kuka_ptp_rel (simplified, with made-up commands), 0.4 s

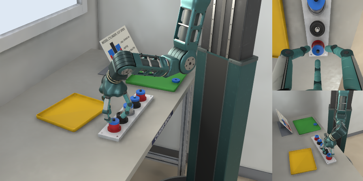R joints 1 4 105 -42 -104 -101, 394 -78 895, 0 0 -100, 4 100 0, 49, tips 0 -33 152, 29 16 152, -28 16 152. Torso joints 781. Base. Camera 1043 892 1576, -55 -71 -45, -79 61 1

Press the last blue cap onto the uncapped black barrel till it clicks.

PTP_REL {A1 1.21, A2 -1.64, A3 4.94, A4 -0.66, A5 -2.60, A6 -2.06}
GRIP(33.6)
SET_thumb({thumb_x 0.0, thumb_y 11.1, thumb_z 0.0})
SET_index({index_x -9.6, index_y -5.4, index_z 0.0})
SET_middle({middle_x 9.6, middle_y -5.4, middle_z 0.0})
